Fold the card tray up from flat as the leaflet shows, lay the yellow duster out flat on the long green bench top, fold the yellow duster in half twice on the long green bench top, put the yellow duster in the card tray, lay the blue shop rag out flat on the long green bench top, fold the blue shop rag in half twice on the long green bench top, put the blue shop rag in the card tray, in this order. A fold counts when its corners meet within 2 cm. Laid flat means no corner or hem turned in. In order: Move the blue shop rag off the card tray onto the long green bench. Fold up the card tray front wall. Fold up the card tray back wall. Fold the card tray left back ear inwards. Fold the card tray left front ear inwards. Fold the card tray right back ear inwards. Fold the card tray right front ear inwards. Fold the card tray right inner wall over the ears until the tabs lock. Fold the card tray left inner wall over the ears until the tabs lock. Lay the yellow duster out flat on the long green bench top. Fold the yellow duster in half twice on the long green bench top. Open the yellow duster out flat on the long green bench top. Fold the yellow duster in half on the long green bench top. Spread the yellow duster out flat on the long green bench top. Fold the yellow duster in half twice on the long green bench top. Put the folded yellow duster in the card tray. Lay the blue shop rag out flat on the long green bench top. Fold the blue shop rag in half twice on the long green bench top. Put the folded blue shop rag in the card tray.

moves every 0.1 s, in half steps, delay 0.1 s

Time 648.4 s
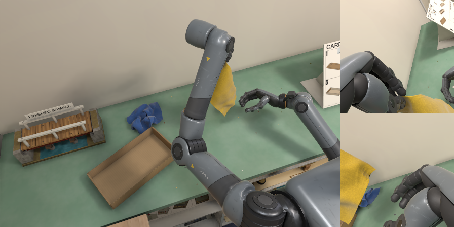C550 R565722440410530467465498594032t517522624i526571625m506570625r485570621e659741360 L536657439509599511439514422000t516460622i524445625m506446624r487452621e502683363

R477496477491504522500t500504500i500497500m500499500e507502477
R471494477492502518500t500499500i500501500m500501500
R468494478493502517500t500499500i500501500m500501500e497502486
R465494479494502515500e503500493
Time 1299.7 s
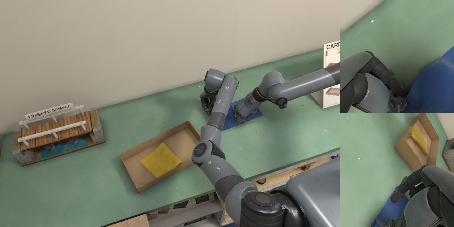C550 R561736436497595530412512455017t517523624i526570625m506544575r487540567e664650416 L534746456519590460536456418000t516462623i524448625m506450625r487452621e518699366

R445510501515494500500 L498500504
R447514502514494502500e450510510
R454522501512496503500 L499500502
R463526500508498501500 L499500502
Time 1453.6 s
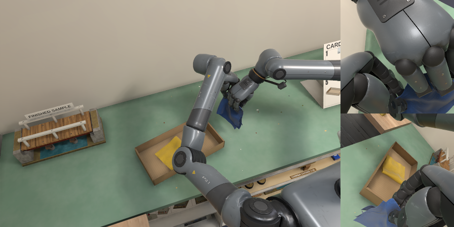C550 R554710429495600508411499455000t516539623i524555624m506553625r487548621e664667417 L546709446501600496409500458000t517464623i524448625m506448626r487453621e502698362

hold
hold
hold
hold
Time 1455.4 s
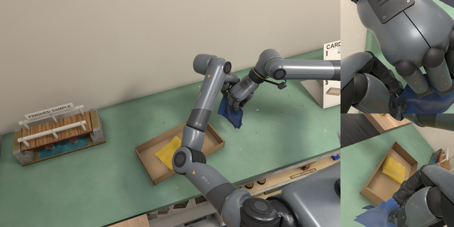C550 R554710429495600508411499455000t516539623i524555624m506553625r487548621e664667417 L546709446502600496410500457000t517464623i524448625m506448626r487453621e502698362

hold
hold
hold
hold
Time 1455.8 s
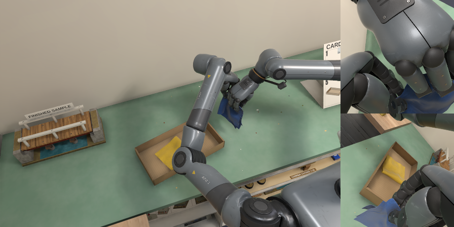C550 R554710429495600508411499455000t516539623i524555624m506553625r487548621e664667417 L546709446502600496410500457000t517464623i524448625m506448626r487453621e502698362

hold
hold
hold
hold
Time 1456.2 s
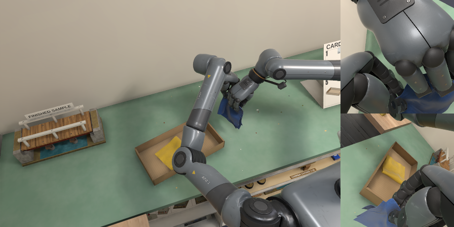C550 R554710429495600508411499455000t516539623i524555624m506553625r487548621e664667417 L546709446502600496410500457000t517464623i524448625m506448626r487453621e502698362

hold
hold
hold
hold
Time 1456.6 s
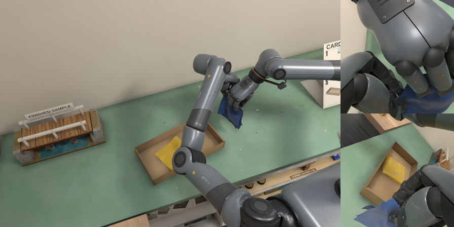C550 R554710429495600508411499455000t516539623i524555624m506553625r487548621e664667417 L546709446502600496410500457000t517464623i524448625m506448626r487453621e502698362

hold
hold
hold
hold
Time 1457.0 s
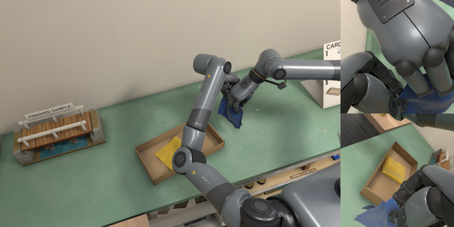C550 R554710429495600508411499455000t516539623i524555624m506553625r487548621e664667417 L546709446502600496410500457000t517464623i524448625m506448626r487453621e502698362

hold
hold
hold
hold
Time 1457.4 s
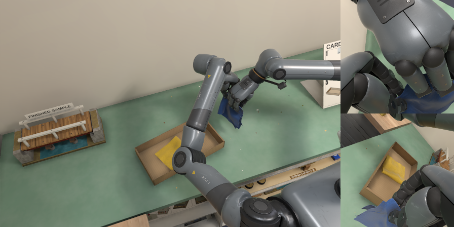C550 R554710429495600508411499455000t516539623i524555624m506553625r487548621e664667417 L546709446502600496410500457000t517464623i524448625m506448626r487453621e502698362

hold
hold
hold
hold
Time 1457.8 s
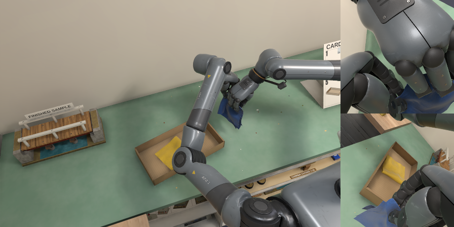C550 R554710429495600508411499455000t516539623i524555624m506553625r487548621e664667417 L546709446502600496410500457000t517464623i524448625m506448626r487453621e502698362

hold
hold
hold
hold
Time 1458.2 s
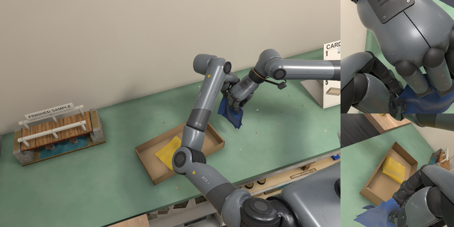C550 R554710429495600508411499455000t516539623i524555624m506553625r487548621e664667417 L546709446502600496410500457000t517464623i524448625m506448626r487453621e502698362

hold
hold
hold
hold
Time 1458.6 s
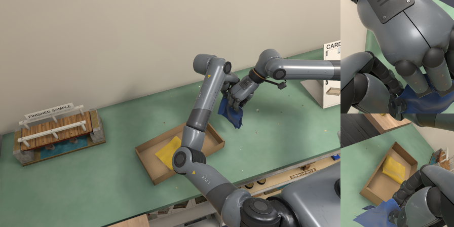C550 R554710429495600508411499455000t516539623i524555624m506553625r487548621e664667417 L546709446502600496410500457000t517464623i524448625m506448626r487453621e502698362

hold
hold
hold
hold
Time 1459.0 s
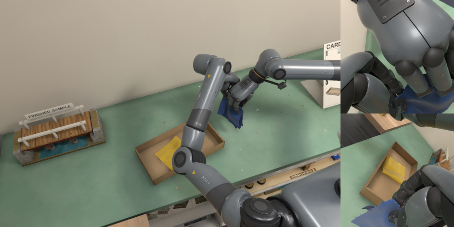C550 R554710429495600508411499455000t516539623i524555624m506553625r487548621e664667417 L546709446502600496410500457000t517464623i524448625m506448626r487453621e502698362

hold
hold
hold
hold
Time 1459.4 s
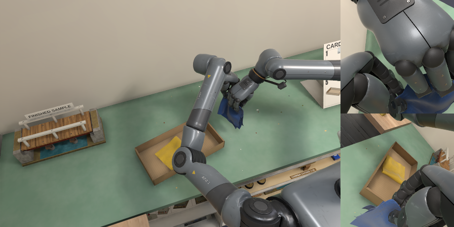C550 R554710429495600508411499455000t516539623i524555624m506553625r487548621e664667417 L546709446502600496410500457000t517464623i524448625m506448626r487453621e502698362

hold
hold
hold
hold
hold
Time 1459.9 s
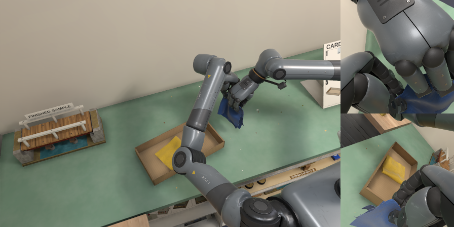C550 R554710429495600508411499455000t516539623i524555624m506553625r487548621e664667417 L546709446502600496410500457000t517464623i524448625m506448626r487453621e502698362

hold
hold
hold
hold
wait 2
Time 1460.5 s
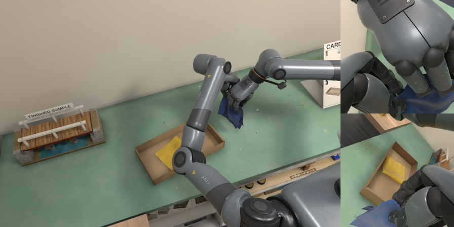C550 R554710429495600508411499455000t516539623i524555624m506553625r487548621e664667417 L546709446502600496410500457000t517464623i524448625m506448626r487453621e502698362

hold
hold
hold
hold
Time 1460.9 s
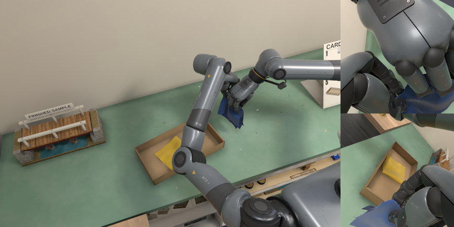C550 R554710429495600508411499455000t516539623i524555624m506553625r487548621e664667417 L546709446502600496410500457000t517464623i524448625m506448626r487453621e502698362

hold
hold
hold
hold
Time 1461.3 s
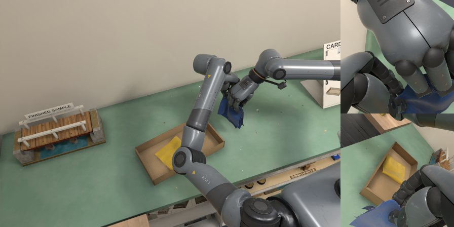C550 R554710429495600508411499455000t516539623i524555624m506553625r487548621e664667417 L546709446502600496410500457000t517464623i524448625m506448626r487453621e502698362

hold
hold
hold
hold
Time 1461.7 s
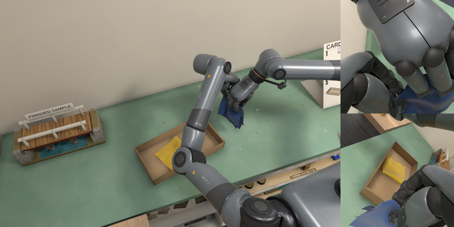C550 R554710429495600508411499455000t516539623i524555624m506553625r487548621e664667417 L546709446502600496410500457000t517464623i524448625m506448626r487453621e502698362

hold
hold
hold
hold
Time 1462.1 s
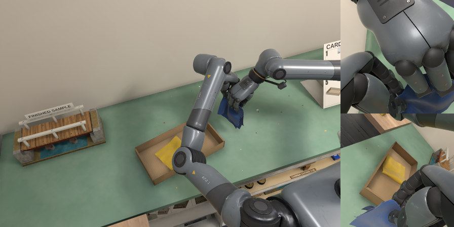C550 R554710429495600508411499455000t516539623i524555624m506553625r487548621e664667417 L546709446502600496410500457000t517464623i524448625m506448626r487453621e502698362

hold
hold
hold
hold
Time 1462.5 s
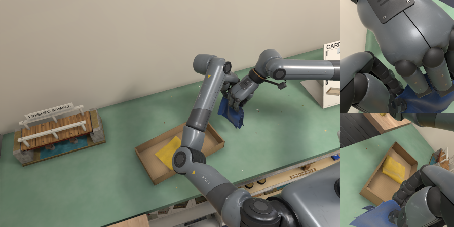C550 R554710429495600508411499455000t516539623i524555624m506553625r487548621e664667417 L546709446502600496410500457000t517464623i524448625m506448626r487453621e502698362

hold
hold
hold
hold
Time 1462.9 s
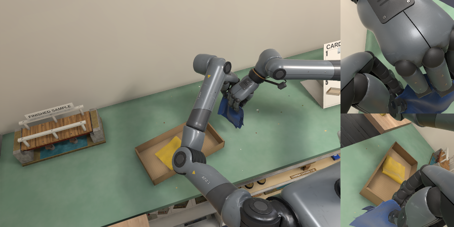C550 R554710429495600508411499455000t516539623i524555624m506553625r487548621e664667417 L546709446502600496410500457000t517464623i524448625m506448626r487453621e502698362

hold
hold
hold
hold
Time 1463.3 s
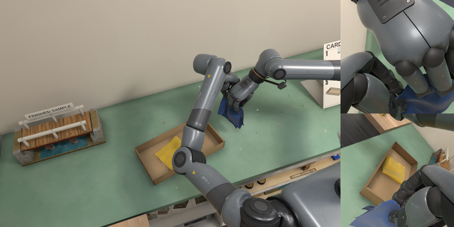C550 R554710429495600508411499455000t516539623i524555624m506553625r487548621e664667417 L546709446502600496410500457000t517464623i524448625m506448626r487453621e502698362

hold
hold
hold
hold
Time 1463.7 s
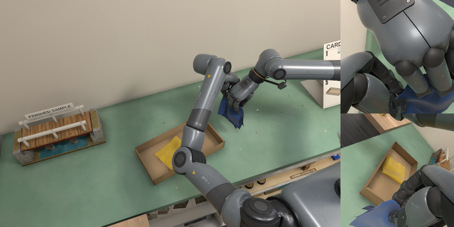C550 R554710429495600508411499455000t516539623i524555624m506553625r487548621e664667417 L546709446502600496410500457000t517464623i524448625m506448626r487453621e502698362

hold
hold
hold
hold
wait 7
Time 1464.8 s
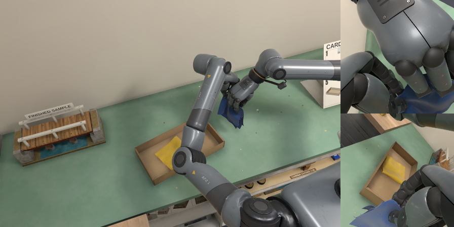C550 R554710429495600508411499455000t516539623i524555624m506553625r487548621e664667417 L546709446502600496410500457000t517464623i524448625m506448626r487453621e502698362

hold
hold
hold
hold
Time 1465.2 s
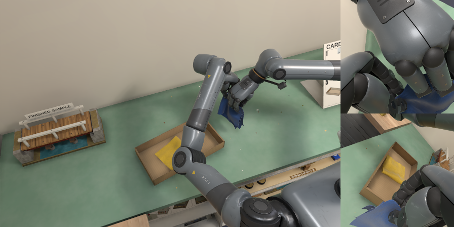C550 R554710429495600508411499455000t516539623i524555624m506553625r487548621e664667417 L546709446502600496410500457000t517464623i524448625m506448626r487453621e502698362

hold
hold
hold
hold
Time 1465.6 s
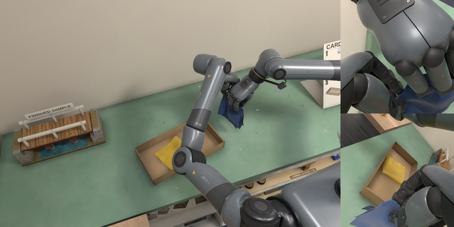C550 R554710429495600508411499455000t516539623i524555624m506553625r487548621e664667417 L546709446502600496410500457000t517464623i524448625m506448626r487453621e502698362

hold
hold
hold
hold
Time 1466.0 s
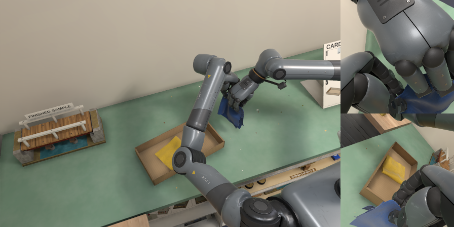C550 R554710429495600508411499455000t516539623i524555624m506553625r487548621e664667417 L546709446502600496410500457000t517464623i524448625m506448626r487453621e502698362

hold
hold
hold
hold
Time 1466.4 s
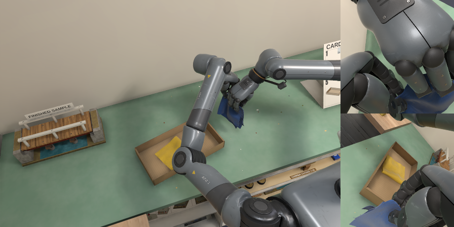C550 R554710429495600508411499455000t516539623i524555624m506553625r487548621e664667417 L546709446502600496410500457000t517464623i524448625m506448626r487453621e502698362

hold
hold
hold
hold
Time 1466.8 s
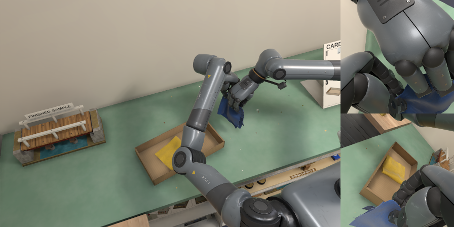C550 R554710429495600508411499455000t516539623i524555624m506553625r487548621e664667417 L546709446502600496410500457000t517464623i524448625m506448626r487453621e502698362

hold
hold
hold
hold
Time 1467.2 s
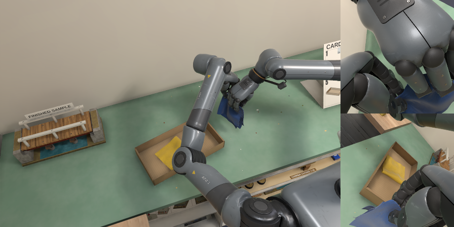C550 R554710429495600508411499455000t516539623i524555624m506553625r487548621e664667417 L546709446502600496410500457000t517464623i524448625m506448626r487453621e502698362

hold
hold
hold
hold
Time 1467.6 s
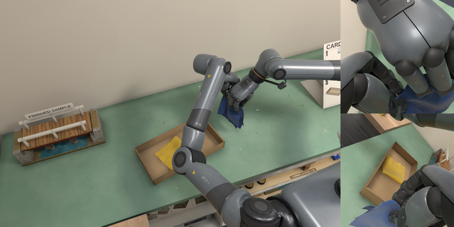C550 R554710429495600508411499455000t516539623i524555624m506553625r487548621e664667417 L546709446502600496410500457000t517464623i524448625m506448626r487453621e502698362

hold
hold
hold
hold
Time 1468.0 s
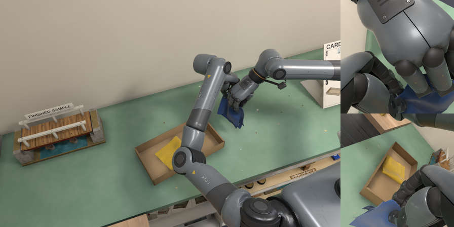C550 R554710429495600508411499455000t516539623i524555624m506553625r487548621e664667417 L546709446502600496410500457000t517464623i524448625m506448626r487453621e502698362

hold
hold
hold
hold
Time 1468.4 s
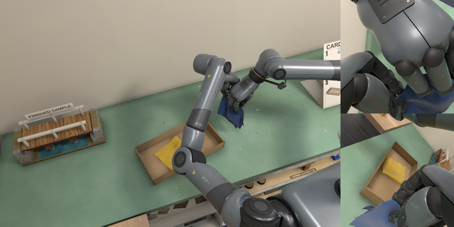C550 R554710429495600508411499455000t516539623i524555624m506553625r487548621e664667417 L546709446502600496410500457000t517464623i524448625m506448626r487453621e502698362

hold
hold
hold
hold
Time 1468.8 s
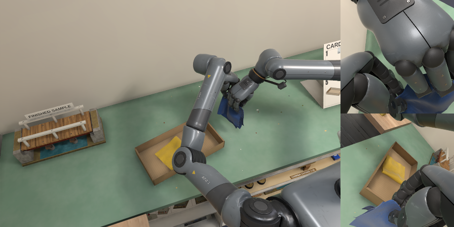C550 R554710429495600508411499455000t516539623i524555624m506553625r487548621e664667417 L546709446502600496410500457000t517464623i524448625m506448626r487453621e502698362

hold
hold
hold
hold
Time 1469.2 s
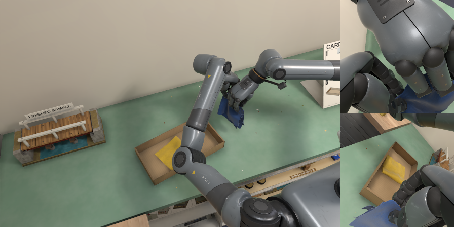C550 R554710429495600508411499455000t516539623i524555624m506553625r487548621e664667417 L546709446502600496410500457000t517464623i524448625m506448626r487453621e502698362

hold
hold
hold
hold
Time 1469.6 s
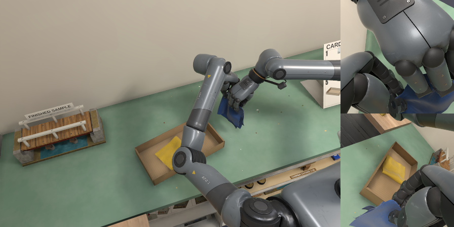C550 R554710429495600508411499455000t516539623i524555624m506553625r487548621e664667417 L546709446502600496410500457000t517464623i524448625m506448626r487453621e502698362

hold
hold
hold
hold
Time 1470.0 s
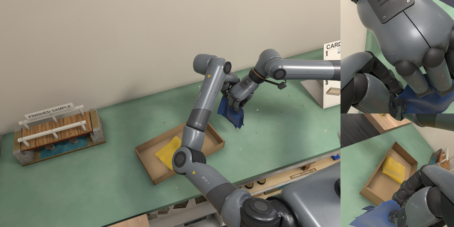C550 R554710429495600508411499455000t516539623i524555624m506553625r487548621e664667417 L546709446502600496410500457000t517464623i524448625m506448626r487453621e502698362

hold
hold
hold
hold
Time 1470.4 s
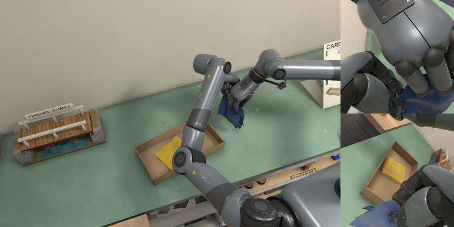C550 R554710429495600508411499455000t516539623i524555624m506553625r487548621e664667417 L546709446502600496410500457000t517464623i524448625m506448626r487453621e502698362

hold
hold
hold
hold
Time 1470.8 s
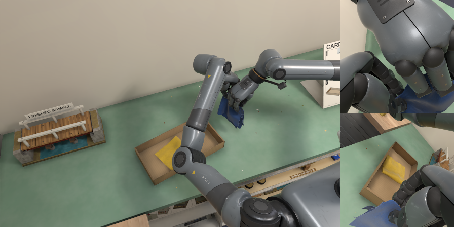C550 R554710429495600508411499455000t516539623i524555624m506553625r487548621e664667417 L546709446502600496410500457000t517464623i524448625m506448626r487453621e502698362

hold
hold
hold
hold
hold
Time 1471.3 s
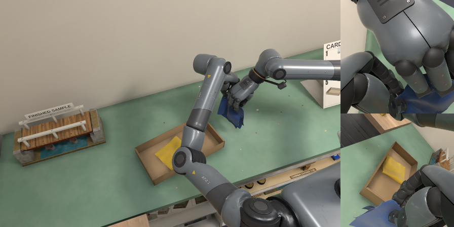C550 R554710429495600508411499455000t516539623i524555624m506553625r487548621e664667417 L546709446502600496410500457000t517464623i524448625m506448626r487453621e502698362

R496506498 L494506498
R492512499501498498500e490498502 L488512497500498500500
R486518498501496498500 L483516495500496500500
R480520496500496500500 L481518494500496500500
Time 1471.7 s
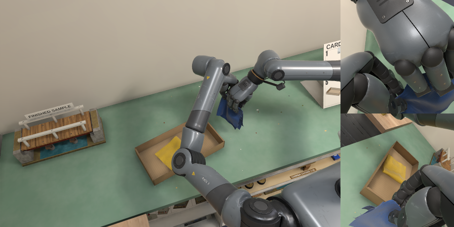C550 R553711429496600508411500454000t516539623i524555624m506553625r487548621e663667417 L544711445502600496410500456000t517464623i524448625m506448626r487453621e501699361

R480522496502496501500 L479522493500496500500
R480524496502496501500 L478522495500496500500e484508482
R480522496500496500500 L477522493500496500500
R479520493500496500500 L478522491500496500500
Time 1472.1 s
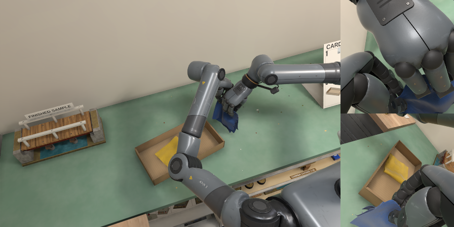C550 R549716428495600509413500451000t516539623i524555624m506553625r487548621e658669419 L540715444502600496412500453000t517464623i524448625m506448626r487453621e498702358

R478518491501496498500 L476518490500496500500
R475516487 L476516490
R473510487503498499500 L474512489501498498500
R475508487503500499500 L473512487
